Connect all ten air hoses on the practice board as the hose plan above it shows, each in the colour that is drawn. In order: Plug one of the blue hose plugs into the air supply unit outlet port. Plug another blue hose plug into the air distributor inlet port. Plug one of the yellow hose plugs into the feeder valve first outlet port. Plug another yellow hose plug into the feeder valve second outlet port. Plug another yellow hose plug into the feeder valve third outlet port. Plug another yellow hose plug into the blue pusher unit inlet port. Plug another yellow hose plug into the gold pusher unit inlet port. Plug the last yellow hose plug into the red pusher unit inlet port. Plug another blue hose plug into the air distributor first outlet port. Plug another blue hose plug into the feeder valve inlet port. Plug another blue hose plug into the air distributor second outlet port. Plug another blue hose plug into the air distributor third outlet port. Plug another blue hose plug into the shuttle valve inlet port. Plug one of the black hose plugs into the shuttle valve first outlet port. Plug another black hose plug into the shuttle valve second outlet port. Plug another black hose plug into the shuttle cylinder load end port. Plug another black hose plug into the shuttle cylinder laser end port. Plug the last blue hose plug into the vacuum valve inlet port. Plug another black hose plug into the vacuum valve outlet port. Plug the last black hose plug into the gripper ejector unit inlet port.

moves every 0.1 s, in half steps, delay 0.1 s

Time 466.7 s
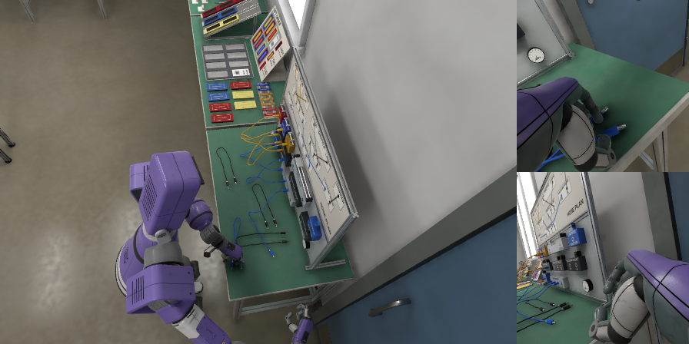C559 R570865305474550582572453551012t518528606i518566608m506543574r490540566e507814259 L506893358502597477401505513009t517471606i518437607m506457574r490460566e437843435

Lt501500501i500499501m500500501
Lt500498500i500502499m500500499r500499499
L500502500t500499501i500499500m499500500r500499500
L500504500
L499506499500502497500
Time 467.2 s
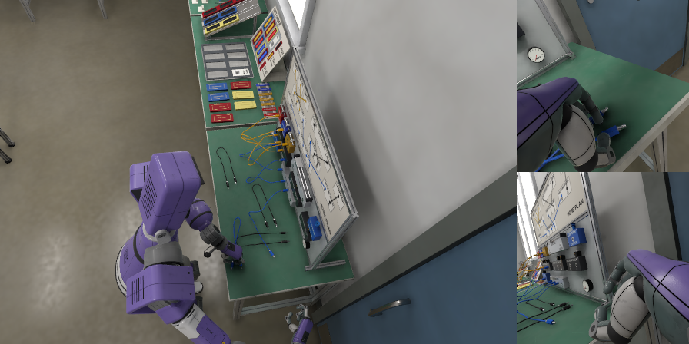C559 R570865305474550582572453551012t518528606i518566608m506543574r490540566e507814259 L506893358502597477401505513008t517470606i518437607m506457574r490459566e437843435

L499506499
L499506501
L497506503
L496504502
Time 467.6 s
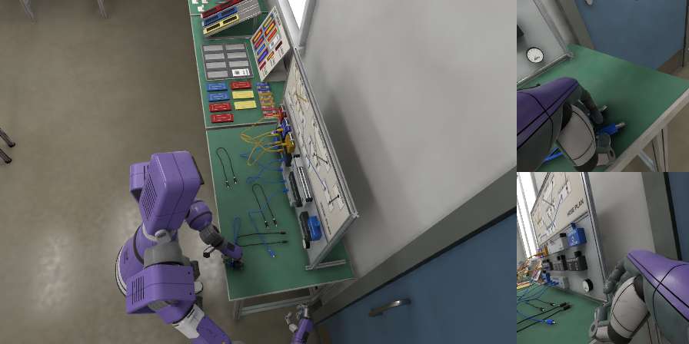C559 R570865305474550582572453551012t518528606i518566608m506543574r490540566e507814259 L506894358503597477401506514008t517470607i518437608m506457574r490459566e437843435

L494502500
L494500500
L494500500
L494500500
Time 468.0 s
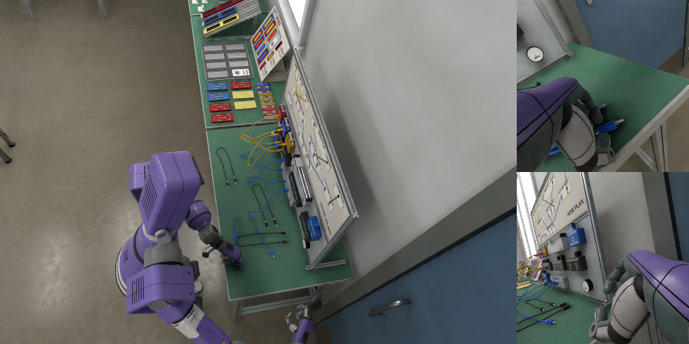C559 R570865305474550582572453551012t518528606i518566608m506543574r490540566e507814259 L505894359503597477401506514008t517470607i518437608m506457574r490459566e436843435

L494502500
L494504500
L496504502
hold
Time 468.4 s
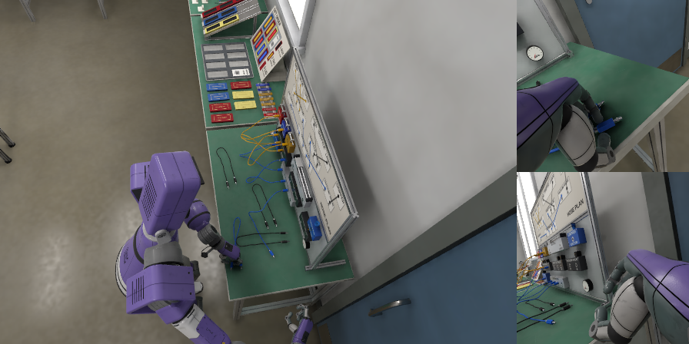C559 R570865305474550582572453551012t518528606i518566608m506543574r490540566e507814259 L504895359503597477401506514008t517470607i518437608m506457574r490459566e435843435

L500502500
hold
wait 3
L500502500
hold
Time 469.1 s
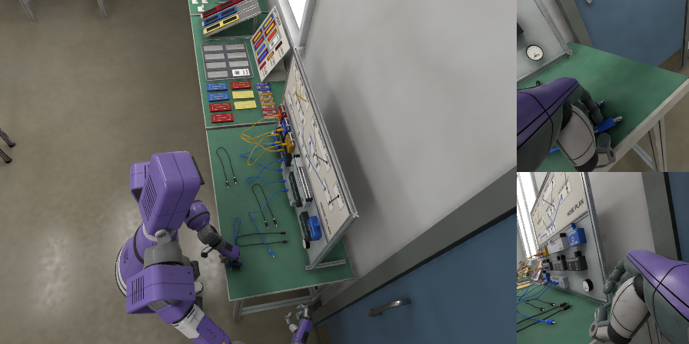C559 R570865305474550582572453551012t518528606i518566608m506543574r490540566e507814259 L503895359503597477401506514008t517470607i518437608m506457574r490459566e435843435

L500504500
hold
L500504500
hold
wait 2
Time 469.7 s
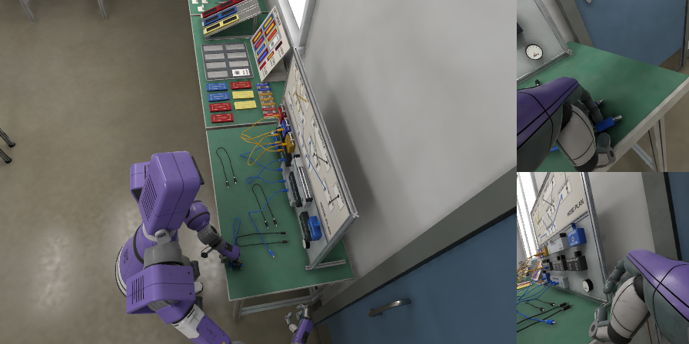C559 R570865305474550582572453551012t518528606i518566608m506543574r490540566e507814259 L504896359503597477401506514008t517470606i518437608m506457574r490459566e435843435

hold
hold
Lt500495500
L500502500
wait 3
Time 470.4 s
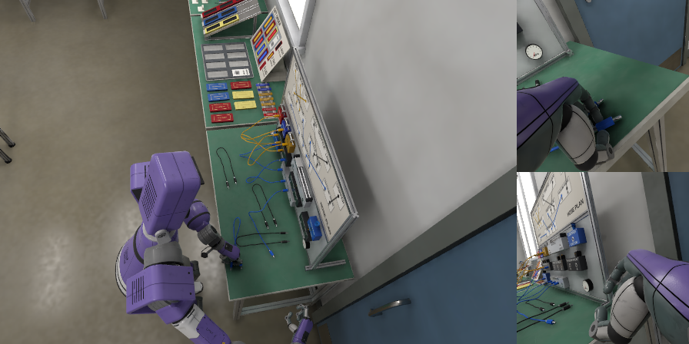C559 R570865305474550582572453551012t518528606i518566608m506543574r490540566e507814259 L504896359503597477401506514003t518465606i518437608m506457574r490459566e435843435

Lt500499500
Lt500498500
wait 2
Lt500499500
hold
Lt500499500
Lt500502499i500502499r500500499
Lt500500499i500504499m501500497r500500497
Li500503499
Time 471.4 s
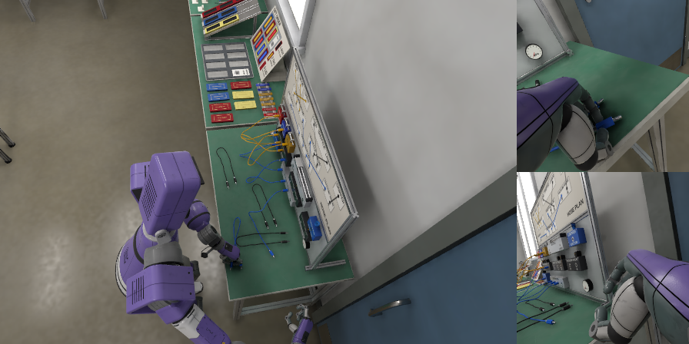C559 R570865305474550582572453551012t518528606i518566608m506543574r490540566e507814259 L504896359503597477401506514001t518464605i518438607m506457573r490459565e434843435

Lm500500497r500500497
Lm500500497r500500497
L499502499m500500497r500500497
Lt500499499i500502499m500500497r500500497
